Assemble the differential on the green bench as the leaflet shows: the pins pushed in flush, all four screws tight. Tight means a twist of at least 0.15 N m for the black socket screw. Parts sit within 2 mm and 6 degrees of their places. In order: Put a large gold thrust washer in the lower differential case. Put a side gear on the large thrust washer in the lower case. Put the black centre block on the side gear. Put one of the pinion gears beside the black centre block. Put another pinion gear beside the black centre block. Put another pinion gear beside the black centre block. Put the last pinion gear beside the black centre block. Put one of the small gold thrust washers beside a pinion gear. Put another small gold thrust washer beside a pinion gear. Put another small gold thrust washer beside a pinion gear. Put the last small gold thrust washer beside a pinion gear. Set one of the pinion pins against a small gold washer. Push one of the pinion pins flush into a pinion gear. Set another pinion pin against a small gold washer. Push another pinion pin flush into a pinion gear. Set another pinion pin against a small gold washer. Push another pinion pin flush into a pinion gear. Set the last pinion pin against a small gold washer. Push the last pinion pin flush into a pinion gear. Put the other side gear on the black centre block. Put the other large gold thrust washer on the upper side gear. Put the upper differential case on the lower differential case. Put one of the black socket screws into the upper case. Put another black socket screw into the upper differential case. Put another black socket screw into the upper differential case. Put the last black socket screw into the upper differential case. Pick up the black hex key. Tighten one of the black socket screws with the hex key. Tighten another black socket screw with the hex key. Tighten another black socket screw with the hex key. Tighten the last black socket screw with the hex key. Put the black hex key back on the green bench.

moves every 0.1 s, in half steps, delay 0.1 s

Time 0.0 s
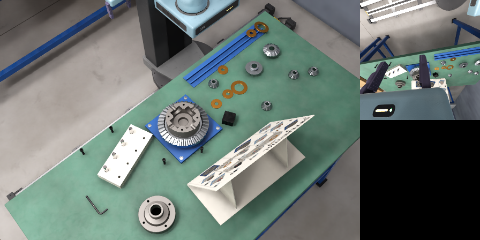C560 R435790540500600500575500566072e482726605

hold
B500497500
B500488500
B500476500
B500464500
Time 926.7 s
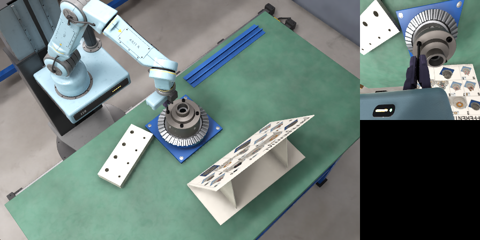C560 R472817446500600500570500572005e409734486

R500504500
R498504500
R500504500
R500504500
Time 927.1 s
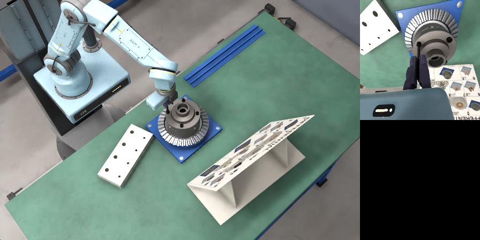C560 R472818446500600500570500572005e409734486

hold
R500504500
hold
R500502500
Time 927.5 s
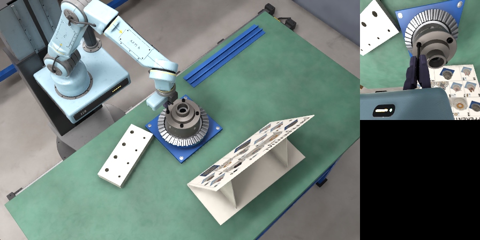C560 R472819446500600500570500572005e409735486

R500504500
hold
R500500500
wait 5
R500500500500508500500
R502502498500532500500
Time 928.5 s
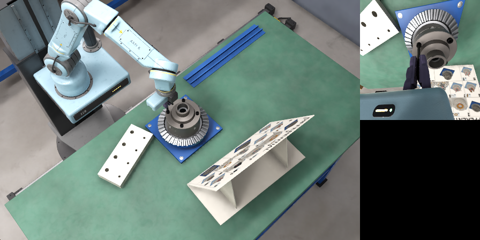C560 R472819446500600500572500570005e409735486

R502504498500554500500
R502504498500562500500
R500504498500566500500
R500504498500568500500
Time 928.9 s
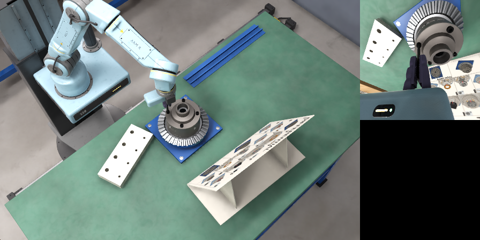C560 R473819446500600500595500532005e411735488

R500504498500568500500
R500504498500566500500
R500504498500566500500
R500504498500568500500
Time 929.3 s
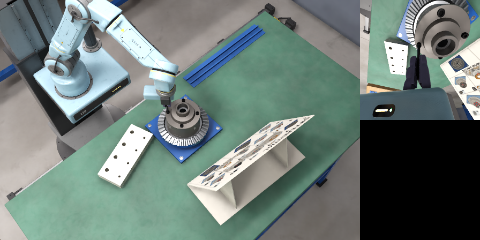C560 R473819446500600500598500481005e412735490

R500504498500568500500
R500504498500568500500
R500504498500566500500
R500504498500566500500
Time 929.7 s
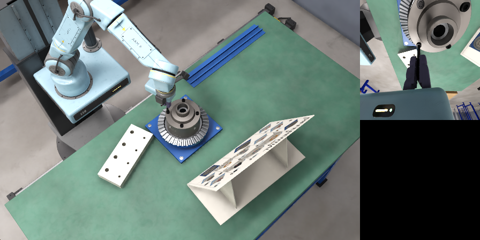C560 R472819445500600500576501435005e414736492

R500504498500566500500
R500504498500568500500
R498504500498568498500
R498504500498566498500
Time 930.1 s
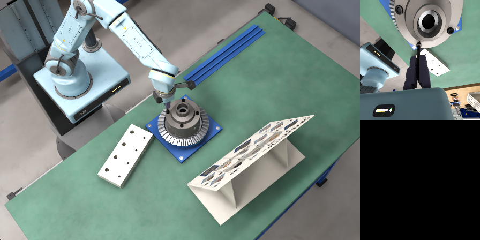C560 R472819445499600501541501409005e416736494

R500504500500566500500
R500504500500566500500
R500504500500568500500
R500504500500568500500
